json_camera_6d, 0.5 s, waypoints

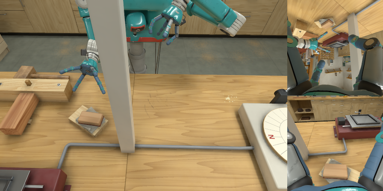R -254 -41 767, -12 87 -47, -68 28 68, 126, tips 0 -98 106, 97 0 107, 0 98 107, -98 0 106. L 68 -245 764, -51 82 26, 86 47 22, 72, tips 0 43 123, 96 0 108, 0 -42 123, -92 0 112. Camera 1642, 0 -65 -76
{"right": {"position": [-0.254, -0.041, 0.767], "rotation": [-0.723, -0.402, -0.562, -0.681, 0.276, 0.678], "gripper": 0.126, "thumb": [0.000, -0.098, 0.106], "index": [0.097, 0.000, 0.107], "middle": [0.000, 0.098, 0.107], "ring": [-0.098, 0.000, 0.106]}, "left": {"position": [0.068, -0.245, 0.764], "rotation": [-0.056, -0.337, 0.940, 0.857, 0.466, 0.219], "gripper": 0.072, "thumb": [0.000, 0.043, 0.123], "index": [0.096, 0.000, 0.108], "middle": [0.000, -0.042, 0.123], "ring": [-0.092, 0.000, 0.112]}}

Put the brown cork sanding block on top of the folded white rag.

{"done": true}
